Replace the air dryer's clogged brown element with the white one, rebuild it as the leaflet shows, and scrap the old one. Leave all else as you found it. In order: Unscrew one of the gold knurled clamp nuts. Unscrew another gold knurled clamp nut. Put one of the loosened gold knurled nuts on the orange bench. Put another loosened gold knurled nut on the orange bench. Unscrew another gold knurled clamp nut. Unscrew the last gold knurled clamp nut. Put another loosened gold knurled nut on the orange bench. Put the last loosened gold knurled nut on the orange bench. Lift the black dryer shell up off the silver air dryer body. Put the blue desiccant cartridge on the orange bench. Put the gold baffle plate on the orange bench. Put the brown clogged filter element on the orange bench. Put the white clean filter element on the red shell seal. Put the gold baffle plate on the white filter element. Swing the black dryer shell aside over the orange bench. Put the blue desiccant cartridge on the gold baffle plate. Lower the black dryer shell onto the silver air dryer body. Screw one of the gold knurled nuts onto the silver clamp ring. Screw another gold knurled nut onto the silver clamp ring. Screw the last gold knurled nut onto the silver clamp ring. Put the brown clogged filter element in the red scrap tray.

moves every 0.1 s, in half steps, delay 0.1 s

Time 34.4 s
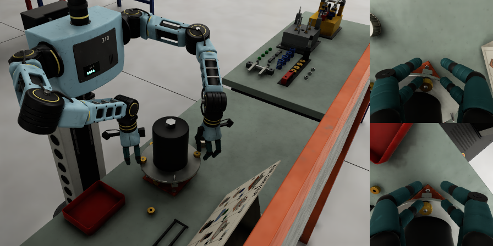C537 R460716473505600500482501598028t519478631i519522631m481524632r481475631e414627418 L525715481495600498543500410029t519522631i519477631m481476631r481523631e515637555

R557498487r500507499 L442498501m500505499
R535500459r500511499 L457498536m500508499
R500500454r500506499 L488498551m500503500
R465498465r500501500 L518498549m500501500
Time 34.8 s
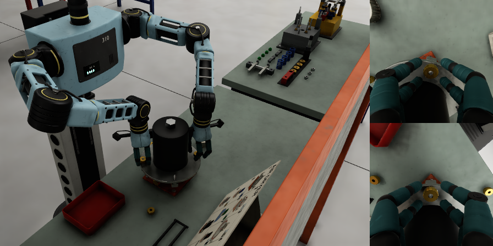C537 R469716471505600501482500598028t519478631i519522631m481523631r481478631e419627421 L517715482496600497543500410029t519522631i519477631m481477631r481523631e515635555

R438498477 L547498538
R423500486 L567500533r500496499
R433500516m500491498e471494486 L565500505r500489498
R458500546m500491498e513498507 L548500470r500488498
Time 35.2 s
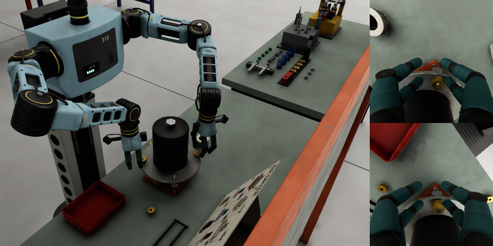C537 R460716467506600501481500598028t519478631i519522631m481527632r481478631e411627417 L524715487495600497543500410029t519522631i519477631m481478631r481528632e516635561

R502500552m500497499 L506498451r500496499
R540500541 L468500452r500499500
R562498525m500501500 L445500460r500502500
R565498513 L438500473
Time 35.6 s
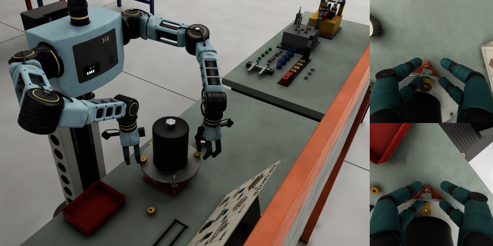C537 R460716473505600500482501598028t519478631i519522631m481522631r481475632e414627418 L525715481495600498543500410029t519522631i519477631m481475632r481521631e515637555

R555498487502500498500 L440500501
R533500459r500511498 L455500534m500509498
R498500452 L486500549m500504499
R465498465r500502499 L518500549m500501500
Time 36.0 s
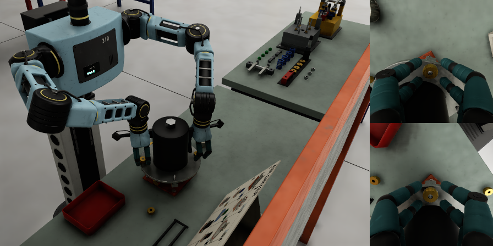C537 R468716471505600501482500598028t519478631i519522631m481522631r481477631e418628421 L517715481496600497543499410029t519522631i519477631m481477631r481523631e515636554

R438498477 L547500540
R423500486m500497500r500499500e446490476 L565500535r500497500
R435500513m500491499 L565502507r500491499
R460498545m500491499 L548500472r500489499
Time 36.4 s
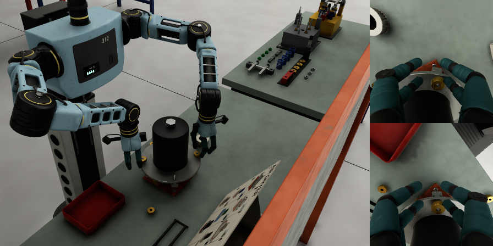C537 R460716467506600501482500598028t519478631i519522631m481526631r481478631e410627417 L524715487495600497543499410029t519522631i519477631m481477631r481528632e516636560

R502498554m500497499 L510500453r500496500
R540498543m500500501 L472500452r500499500
R562498525m500501500 L446500458r500501500
R563498513 L438500473
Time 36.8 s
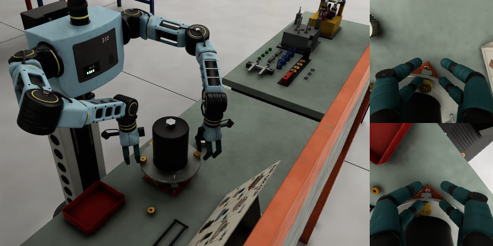C537 R460716473505600500482501598028t519478631i519522631m481522631r481475631e414627418 L526715481495600498543500410029t519522631i519477631m481475632r481521631e514637555

R555498487 L438500501m500506499e502490500
R533498459r500511499e492500497 L455500534m500510498
R500498454e468492483 L486498551m500505499
R469498462r500502500 L516496549m500502500
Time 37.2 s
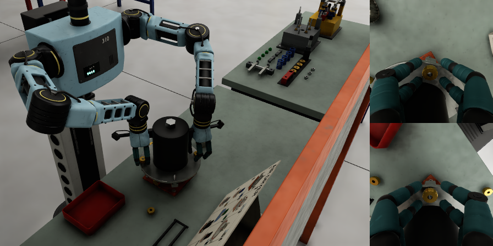C537 R468716471505600501482500598028t519478631i519522631m481522631r481477631e418628420 L517716481496600497543499409029t519522631i519477631m481477631r481522631e514636554

R440498477 L548496542
R425502486 L565498535m500499500
R435500513m500491499r500499500 L565498507r500491498
R460500545m500491499 L550498474r500490498
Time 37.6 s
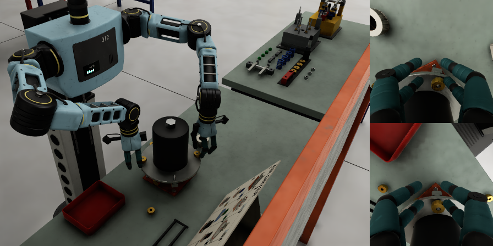C537 R460715467506600501482500598028t519478631i519522631m481526632r481478631e410627417 L524715487495600497543499410029t519522631i519477631m481478631r481527632e516634560

R502500554m500497500 L510498455r500496499
R542500545m500500499 L470500454r500499500
R563502529m500501500 L443498461r500501500
R566502517 L435498471
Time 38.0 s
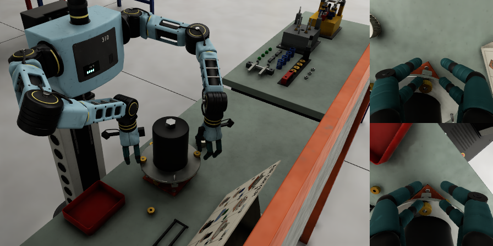C537 R460716473505600500482501598028t519478631i519522631m481522631r481474632e414628418 L526715481495600498543500410029t519522631i519477631m481476631r481522631e515636555

R555500487e523502514 L438496501m500505499
R533500459r500512498e492498497 L455498534m500509499
R498500450e466494483 L486500551
R467498461r500502499e454492476 L518498547m500502500
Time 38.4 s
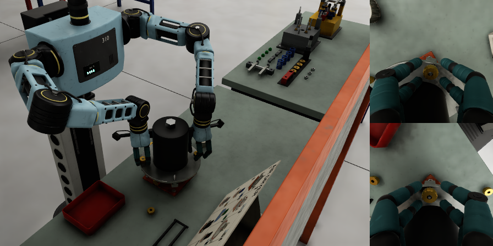C537 R468716471505600501482500598028t519478631i519522631m481522631r481477631e419628421 L517715482496600497543499410029t519522631i519477631m481477631r481522631e515635554

R438496475r500499500 L547498538
R423498486 L565498533m500499500
R433498514m500491498 L565498505r500491499
R458498546m500491498 L548496472r500490499
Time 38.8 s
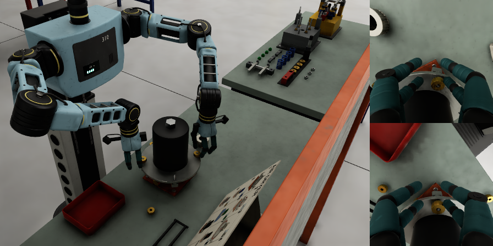C537 R460716467506600501482500598028t519478631i519522631m481526632r481478631e411627417 L524715487495600497543500410029t519522631i519477631m481478631r481527631e516634560

R502498552m500497499 L508498453r500496500
R544500543 L470500452r500499500
R566498527m500501500 L447502460r500501500
R567498512 L438500473
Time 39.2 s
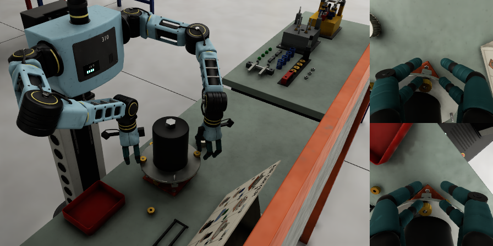C537 R460716473505600500482501598028t519478631i519522631m481521631r481475631e414628418 L526715481495600498543500410029t519522631i519477631m481475631r481521631e514636554

R555496485r500507499 L438498501m500507499
R531498457r500511498e490494495 L453498534m500510499
R496498452r500506499 L484498549
R465500465r500502500 L516498547m500501500
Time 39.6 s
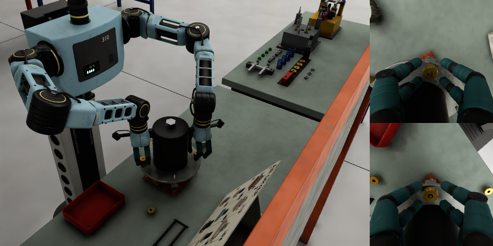C537 R468715471505600501482500598028t519478631i519522631m481522631r481477631e418629420 L517715481496600497543499409029t519522631i519477631m481477631r481522631e514635554

R440500479 L547498540
R425502488m500497500r500499500 L567500535
R435504513m500491499r500499500 L565502507r500491499
R461502543m500491499 L548500474r500490498
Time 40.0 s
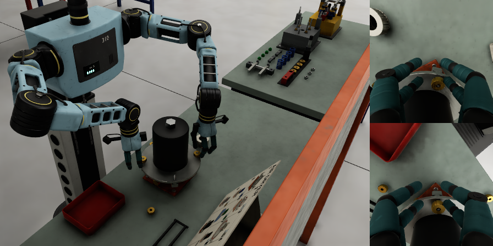C537 R460716467506600501482500598028t519478631i519522631m481527632r481478631e410627416 L524715487495600497543500410029t519522631i519477631m481478631r481527632e516635560

R502502552m500497499 L508498453r500496499
R538502541 L472500456r500499500
R542500523m500501500 L463498469r500501500
hold
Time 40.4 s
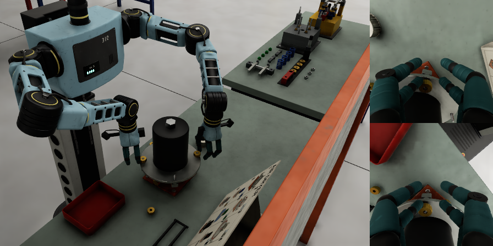C537 R460716473505600500482501598028t519478631i519522631m481522631r481475631e414629418 L526715481495600498543500410029t519522631i519477631m481476632r481522631e515637555

R513498509r500506499 L483498491
Rr500510498 Lm500508498
Rr500512498 Lm500510498
Rr500514498 Lm500512498
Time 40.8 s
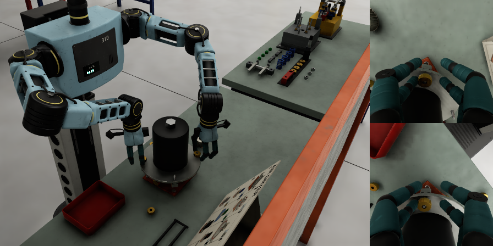C537 R462716474506600500483501598028t519478631i519522631m481522631r481469632e416629419 L523715480495600498542500409029t519522631i519477631m481470632r481522631e514637553

Rr500515497 Lm500514497
R502498506r500517497 L498498498m500515497
R519498506r500518496 L483498491m500516496
R537498507r500520496e523496512 L467500485m500517496
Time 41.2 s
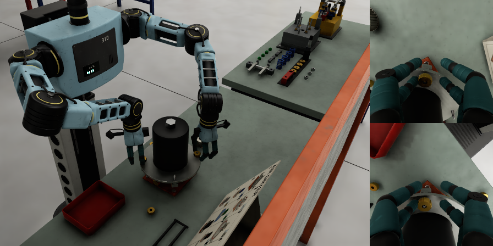C537 R463716474506600500483501599028t519478631i519522631m481522631r481469632e416629419 L523715480495600498542500409029t519522631i519477631m481470632r481522631e514637553

R541498485r500521495 L456500504m500518496
R529498459r500520495 L459500534m500518495
R498498452r500515496 L484498549m500513496
R467496463r500498501 L514498547m500499501
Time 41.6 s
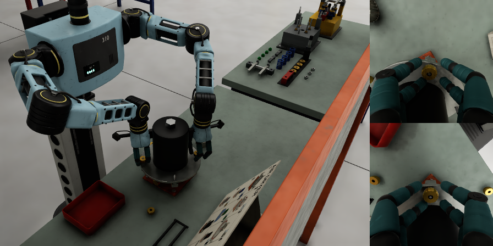C537 R468716471505600501482500598028t519478631i519522631m481522631r481488628e418629420 L517715481496600497543499409029t519522631i519477631m481486628r481522631e514636554

R440498477r500490503 L545498538m500491503
R425500486r500488503 L565500533m500490503
R433500512m500491499r500491502 L565502509m500492502r500492499
R456498546m500490498 L552500474r500490499
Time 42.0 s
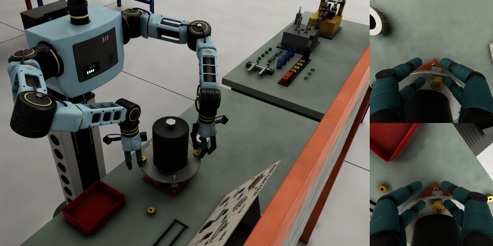C537 R460716467506600501482500598028t519478631i519522631m481527632r481481630e410628416 L524715487495600497543500410029t519522631i519477631m481480630r481527632e516635560

R497498556m500496499e544500518 L512500453r500496500
R538500545m500499500 L472500452r500499500
R560500527 L445500460r500501500
R563500515 L435498471
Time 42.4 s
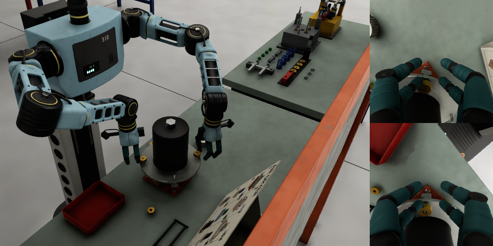C537 R460716473505600500482501598028t519478631i519522631m481522631r481475632e413628418 L526715481495600498543500410029t519522631i519477631m481475632r481521631e514637554

R553498490r500507499 L437498495m500507499
R533498459r500511498 L452498528m500511498e510482529
R500498452r500509498 L484498549m500506499
R469498460r500502499 L518498549m500502500
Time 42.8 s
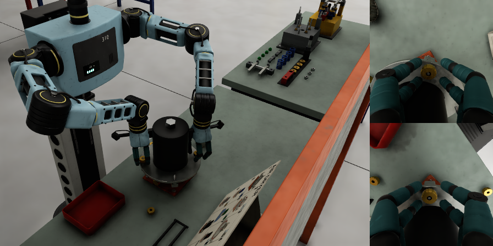C537 R468716471505600501482500598028t519478631i519522631m481522631r481477631e418629420 L517715480496600497543499410029t519522631i519477631m481477631r481522631e514636553

R442498477 L548498544m500499500
R428500484 L565500537
R435500509m500492498 L565502511r500493499
R457500542m500491498 L550500474r500491498
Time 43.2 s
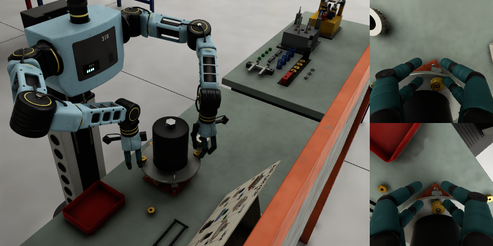C537 R460716467506600501482500598028t519478631i519522631m481526632r481478631e410628416 L524715487495600497543499410029t519522631i519477631m481478631r481527632e516634560

R498498552m500497499 L512498453r500497499
R538500541m500499500 L474496452
R560500525m500501500e559502531 L447496460r500501500
R566500517 L437496471e492498473
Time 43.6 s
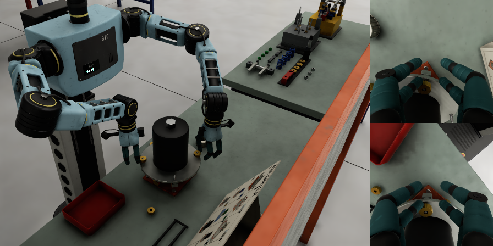C537 R460716473505600500482501598028t519478631i519522631m481521631r481477631e413629417 L526715481495600498543500410029t519522631i519477631m481476631r481522631e514636554

R557498491r500504500 L438494497m500506499
R537498461r500509499 L452494530m500511499
R504498450r500507499 L482496550m500508499
R471498460r500503499 L514498551m500502500
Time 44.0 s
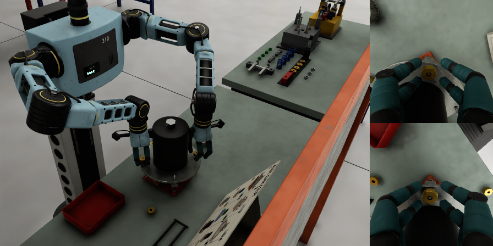C537 R468716471505600501482500598028t519478631i519522631m481522631r481476631e418629420 L517715481496600497543499410029t519522631i519477631m481477631r481522631e514635554

R442498477r500501500 L544498545
R425500486r500499500 L563500537r500498500
R431500512m500490499 L563502509r500491499
R455498544m500489499 L550502474r500490499
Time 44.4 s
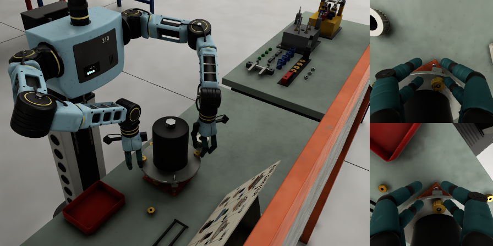C537 R460716467506600501482500598028t519478631i519522631m481528631r481478631e410628416 L524714487495600497543499410029t519522631i519477631m481478631r481527632e516634560

R498498552m500496499 L512502453r500496500
R538498543m500499500 L474502452r500499500
R563498529m500501500 L445500460r500501500
R566498519 L435500469
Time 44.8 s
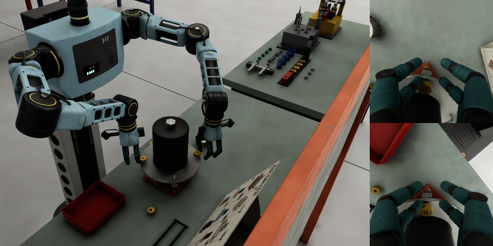C537 R460716473505600500482501598028t519478631i519522631m481521631r481476631e413629418 L526715481495600498543500410029t519522631i519477631m481476631r481521631e515636554

R555498491 L435498495
R533500461r500510499e496496498 L450498528m500509498
R500500452 L484498547
R469498462r500502500 L518498549m500502500
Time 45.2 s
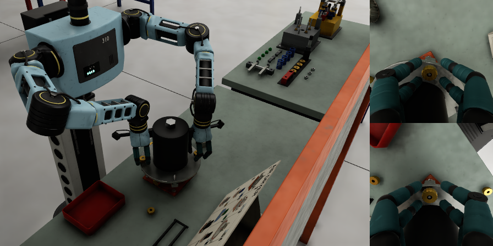C537 R468716471505600501482500598028t519478631i519522631m481522631r481477631e418630420 L517715481496600497543500410029t519522631i519477631m481477631r481522631e514635554

R442498477 L548498544
R427500486 L565500539
R435502511m500492499 L563500511r500492499
R455502542m500492499 L548500474r500492498
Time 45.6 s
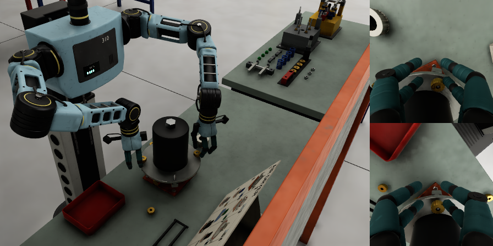C537 R460715467506600501482500598028t519478631i519522631m481526632r481478631e410628416 L524715487495600497543499410029t519522631i519477631m481478631r481526632e516635560

R498500552m500497499 L510498451r500497499
R538500541 L474498452
R560500527m500501500 L456500480r500501500
R566498517e548500524 L458500507
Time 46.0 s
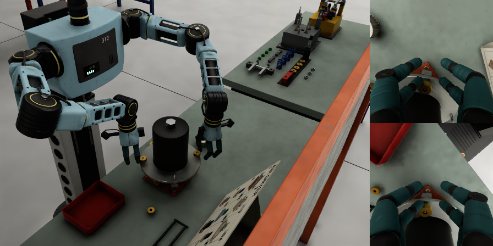C537 R460716473505600500482501598028t519478631i519522631m481521631r481476631e413629418 L526715481495600498543500410029t519522631i519477631m481476632r481522631e515636554

R553498492e525496514 L471498516m500504499
R535500461r500509498
R502500452r500507498
R471500460r500502499 L496498502
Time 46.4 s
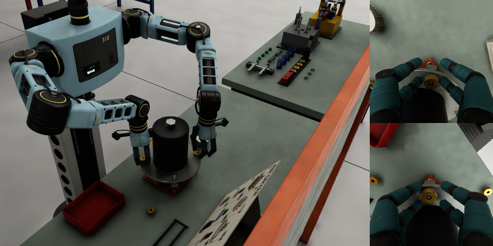C537 R468716471505600501482500598028t519478631i519522631m481522631r481477631e418629420 L522715483495600497543500410029t519522631i519477631m481477631r481522631e515635556

R461500489
R469500515r500499501
R482500520m500493499
Rm500494499
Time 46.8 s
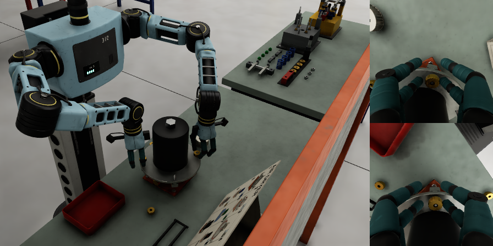C537 R464716469506600501482500598028t519478631i519522631m481526631r481478631e413629418 L522715483495600497543500410029t519522631i519477631m481477631r481522631e515635556

R497498508m500497499
Rm500499500
hold
Rm500501500
Rm500493500r500506500
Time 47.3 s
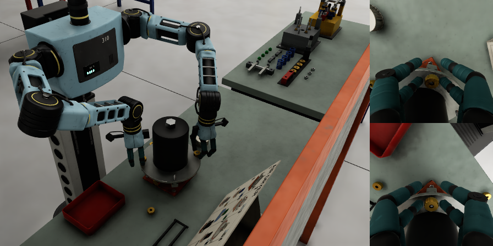C537 R463716471506600501482500598028t519478631i519522631m481522631r481477631e414629418 L522715483495600497543500410029t519522631i519477631m481477631r481522631e515635556

Rm500480495r500520495
Rr500521495
Rm500479493r500522492
Rm500477490r500524489
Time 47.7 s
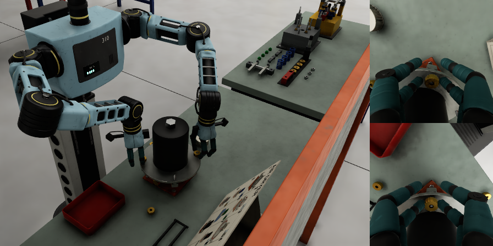C537 R463716471506600501482500598028t519478631i519522631m481518631r481482632e414629418 L522715483495600497543500410029t519522631i519477631m481477631r481522631e515635556

hold
Rm500477490
hold
Rr500523490
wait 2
Lm500514500r500486501
Lm500520495r500481496
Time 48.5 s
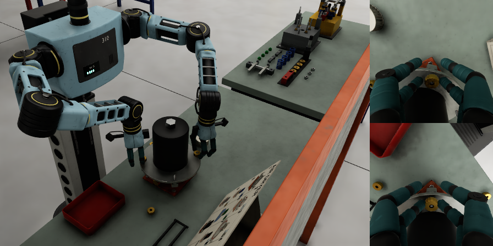C537 R463716471506600501482500598028t519478631i519522631m481518631r481482631e414629418 L522715483495600497543500410029t519522631i519477631m481478631r481522631e515635556

Lm500521494r500480495
Lm500525490r500475490
hold
hold
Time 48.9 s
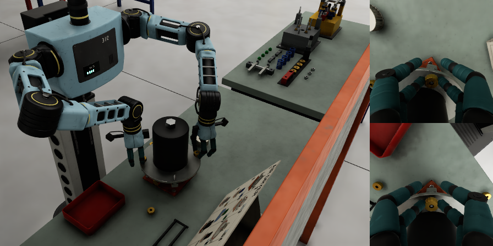C537 R463716471506600501482500598028t519478631i519522631m481518631r481482631e414629418 L522715483495600497543500410029t519522631i519477631m481483632r481518632e515635556

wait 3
R500498502
R500496502 L498498502
L498496502
R500496502
R498496502 L498496500
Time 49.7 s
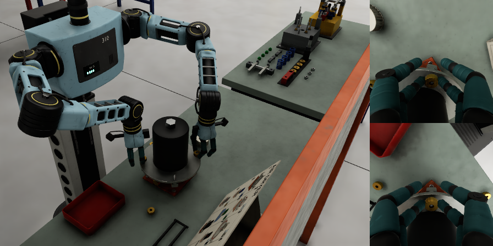C537 R463715471506600501482500598028t519478631i519522631m481518631r481482631e414629418 L522715483495600497543500410029t519522631i519477631m481483632r481518632e515635556

R498496502 L498496500
L498496500
hold
R498498502 L498496502
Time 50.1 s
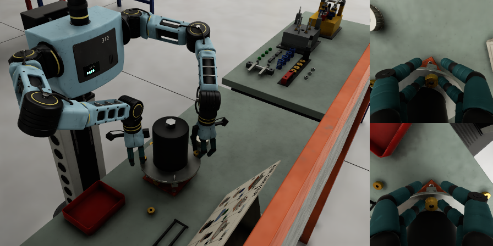C537 R463715471506600501482500598028t519478631i519522631m481518631r481482631e414629418 L522714483495600498543500410029t519522631i519477631m481483632r481518632e515635556

R498496502 L498496502
R498494502 L500492502
R498490502 L500488502
R498486502 L500484502
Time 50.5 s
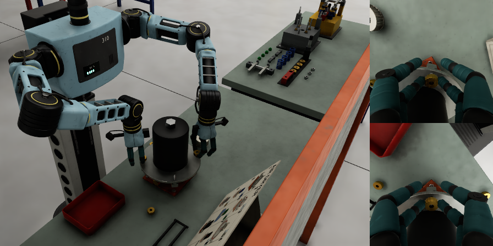C537 R463715471506600501482500598028t519478631i519522631m481518631r481482631e414628418 L522714483495600497543500410029t519522631i519477631m481483632r481518632e515635556

R498482502 L498482502
R498480502 L498480500
R496478502500498500500 L498478502500498500500
R486472503500490500500 L507470511500490500500
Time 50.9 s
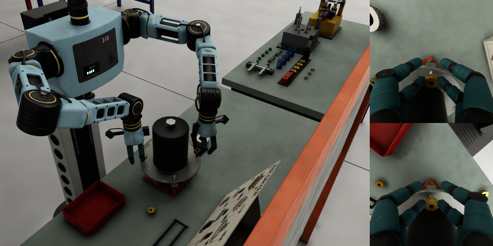C537 R463712471506600501482500598028t519478631i519522631m481518631r481482631e413627418 L522711483496600497543500410029t519522631i519477631m481483632r481518632e515634557

R474472504500480500500 L520470524500482500500
R456502506500466500500 L539502539500470500500
R441542509500458502500 L552546550500462500500e506514530
R431582512500450502500 L559586557500456500500
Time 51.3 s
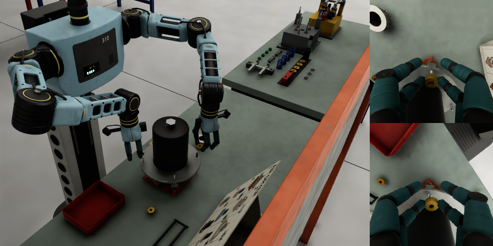C537 R460709471506600501474500596028t519478631i519522631m481518631r481482631e410626417 L525708485496600497550499413029t519522631i519477631m481483632r481518632e516632560

R429604512500450502500 L559606557500456500500
R431612512500450500500 L553612554500458500500
R437606509500454500500e490566499 L544606545500464500500
R450584506500466500500e488562501 L531586534500474498500
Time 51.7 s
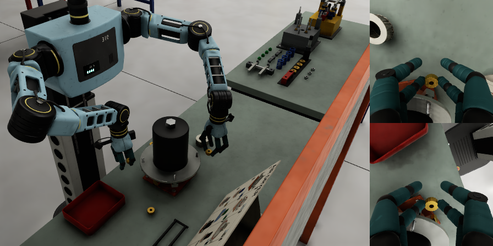C537 R450723473504600503449500586028t519478631i519522631m481518631r481482631e409632416 L534723493496600496569500427029t519522631i519477631m481483632r481518632e517638564

R466562503500478500500e482556499 L518564521500484498500
R482546501e486544501 L507544511
R492536501e488540503 L502534506
R496524502e494526502 L498522502
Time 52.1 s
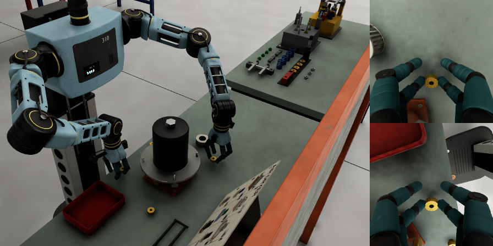C537 R444735473504600503436500577028t519478631i519522631m481518631r481482631e406642415 L538735498496600496577500436029t519522631i519477631m481483632r481518632e516645564

hold
R498504502
hold
hold
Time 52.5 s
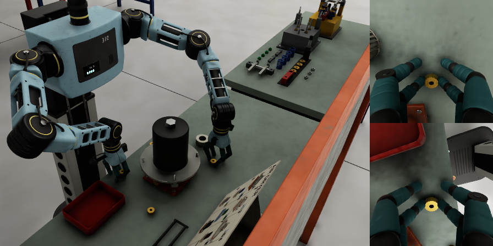C537 R443738473504600504436500577028t519478631i519522631m481518631r481482631e405645416 L538737498497600496577500436029t519522631i519477631m481483632r481518632e516646563

R498498500m500482493r500518493 Lm500519493r500481493
R498496500m500494498r500506498 L498496502m500506498r500494498
R498494500t500499500i500501500m500501500r500499500 L498494502t500501500i500499500m500499500r500501500
R498486502t500496500i500504500m500503500r500497500 L496488502500498500500t500504500i500496500m500497500r500503500
R502460502500504500500t500494500i500506500m500505500r500495500 L492464505500492500500t500506500i500494500m500495500r500505500
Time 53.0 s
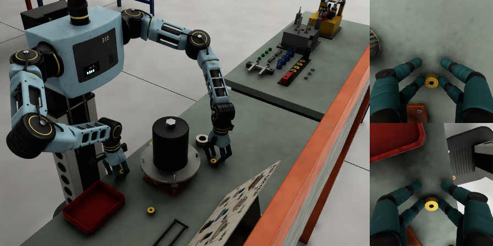C537 R443738473504600504436500577029t519477631i519523631m481519632r481481632e405645416 L538737498497600496577500436029t519523631i519477631m481481633r481520633e516646563

R508428501500508500500i500504500m500511499r500489499 L487440511500484500500t500508500i500492500m500485499r500515499
R522396502498520500500i500503500m500508499r500492499e497448492 L482422522500472498500t500505500i500495500m500488499r500512499
R535378505498530500500e506442496 L476416530502462500500m500492499r500507499
R549368506498538502500m500501500r500499500e514438501 L475418536502456500500m500498499r500501499e512444547
